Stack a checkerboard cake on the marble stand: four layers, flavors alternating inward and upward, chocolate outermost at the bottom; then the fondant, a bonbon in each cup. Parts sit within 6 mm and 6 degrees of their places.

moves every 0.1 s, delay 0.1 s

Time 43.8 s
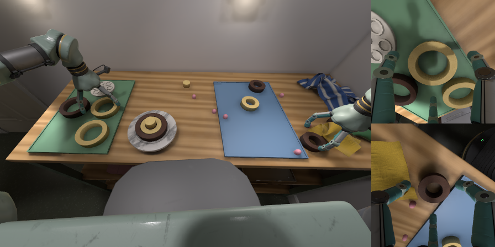C555 R634614321499600500400499501100t500442646i550529647m450529646e649552252 L406613363500600500598500481142t500582646i571459647m429460647e382545297

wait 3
R498498499 L499499499
R497498499 L498499498
hold
L498500498
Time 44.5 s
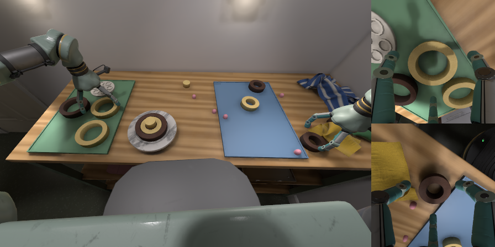C555 R634615321500600500400500501100t500442646i550529647m450529646e649552252 L406613363500600500598500481142t500582646i571459647m429460647e382545296

hold
hold
R499505499t500497500i503502500m497502500 L499505498
R498512499 L498511498
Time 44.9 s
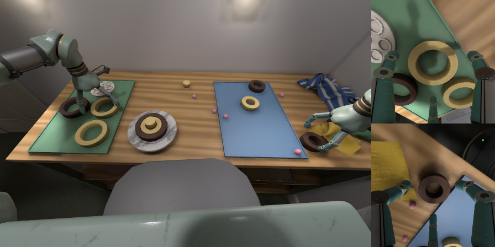C555 R634615321500600500400500501100t500442646i550529647m450529646e649552252 L405613363500600500598500481142t500582646i571459647m429460647e382545296

R498521499t500498500m498501500 L499519497
R498524499 L499522498
R499521499 L500520498m500499500
R499515499 L500515498
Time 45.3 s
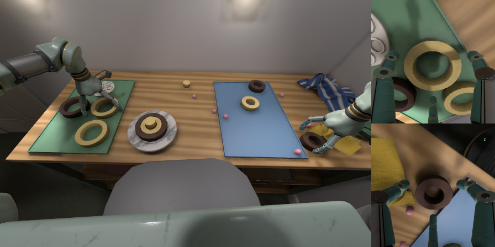C555 R634621321500600500400500501105t500439646i553531647m448530647e649552252 L405619363500600500598500481142t500582646i571459647m429460647e382548296

hold
hold
R500500499 L499500499
hold
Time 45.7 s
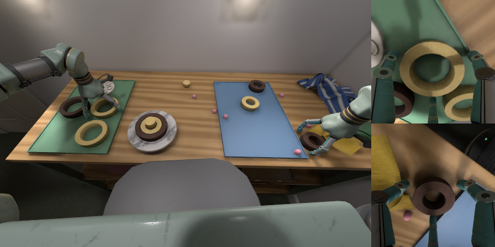C555 R634624321500600500400500501106t500439646i553531647m448530647e649553253 L405622362500600500598500481142t500582646i571459647m429459647e382550297

hold
R499498499
Rt500510500i493496500m507496500 Lt500491500i493504499m507505500
Rt500514500i490494500m511494500 Lt500487500i490506499m510506500
Rt500512500i490494500m511494500 Lt500488500m509506499
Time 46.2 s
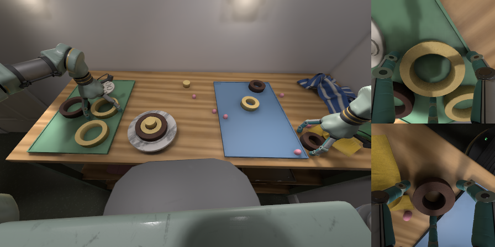C555 R634625321500600500400500501098t500444647i550529647m451529647e649553253 L405622362500600500598500481138t500577647i567462647m433461647e382550297

Ri491495500m504497500 Li498501500m503501500
Ri496498500m504497500 Lt500496502i491505502m508505502
Rt500502500i496498500m503498500 Lt500485503i476514503m522513503
Rt500507499i490494499m511494499 Lt500473502i462522499m537522499
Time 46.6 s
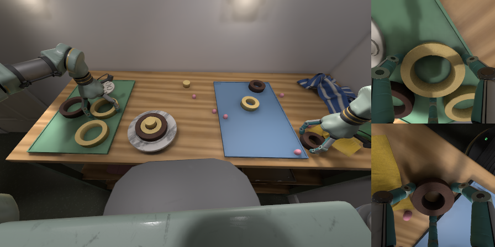C555 R634625321500600500400500501080t500452647i542524647m458524647e649553253 L405622363500600500598500481120t500569647i559465647m442466648e382550297

Rt500515497i480488495m520489495 Lt500472500i463522498m536520498
R499495499t500519496i476486493m525486493 L500496499i464521498
R499487499t500515497i480489495m520489495 L499490499i465520498m535518498
R492475499t500511498i484492497m516492497 L501479501t500477501i468519499m532518499
R480462499t500509499i487493498m513493498 L505465503t500479501i471518500m529516500
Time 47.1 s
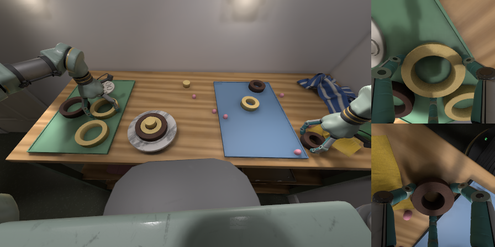C555 R634624321500600500400500501076t500454646i540523646m460522646e649553253 L405621362500600500598500481117t500567648i558466648m443467648e382550296

R463457500t500507499i489495498m511495498 L511454505t500482501i474517500m526515500
R448461502t500506500i491495499m509496499 L518447508t500483501i476515501m524514501
R436470503t500505499i491496499m508496499 L521448509499500500500t500485501i478514501m522513501
R430479504i492496499 L521454509i479513501m521512501
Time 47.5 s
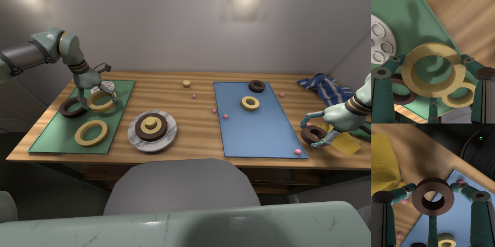C555 R622610321500600500400500501077t500453647i541523647m459523646e648552257 L409606365500600501598500481117t500567648i558467648m443468648e385540299

R426484504t500506499i491496499e489502548 L517463507i480513501m520511501e515485510
R426487504t500507500i490495499m510495499e486501553 L511473505t500485501e513486508
R425489503t500507499 L506482502
R425490504 Lt500486501i481513501m519511501
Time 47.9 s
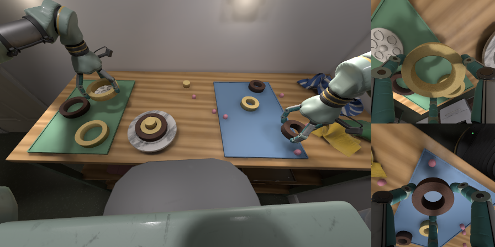C555 R598605322500600500400500501077t500453647i541523647m459523646e644553273 L415595367500600500598500481117t500568648i558467648m443468648e389535301

R426490505
R426490506 L500498499
R427491505
R427490504
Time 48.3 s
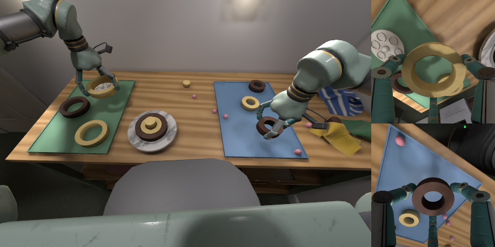C555 R574602324500600500400500501077t500454646i541523647m459523646e633554294 L415594368500600500598500481118t500568648i558467648m443468648e390534301

R427490503
R426490503i491496499m509495499
R426491503t500506500
R427492504
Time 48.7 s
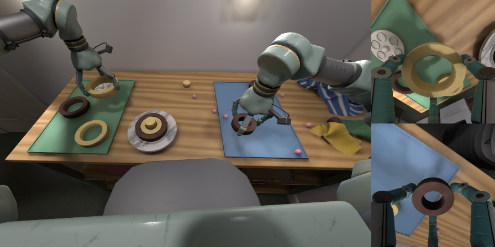C555 R550600325500600500400500501077t500454646i541523647m459523647e614554314 L415594368500600500598500481118t500568648i558467648m443468648e390534301

R427492505
R428491505
R427490505
R427490505
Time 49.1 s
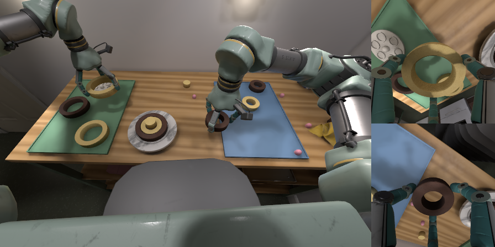C555 R525597327500600500400500501077t500454647i541523647m459523647e590553328 L415594367500600500598500481118t500568648i558467648m443468648e390534301

R427490504
R428490504
R429490503
R429490503
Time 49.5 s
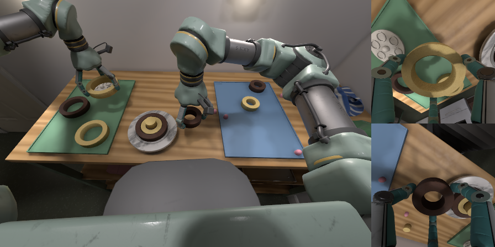C555 R504595328500600500400500501077t500454647i541523647m459523647e572551332 L415594367500600500598500481118t500568648i558467648m443468648e390534301

R431493502 Li482513501m518512501
R433496502
R444502501
R460510501
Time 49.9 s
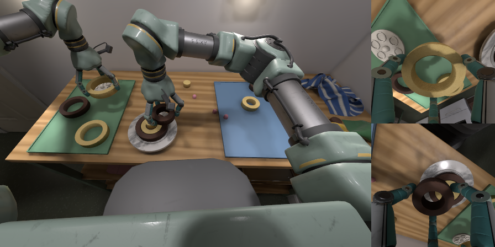C555 R478593329501600500400501501077t500454647i541523647m459523647e544547332 L415594367500600500598500481118t500568648i558467648m443468648e390534301

R478514500
R491513500
R498508500
R501504499
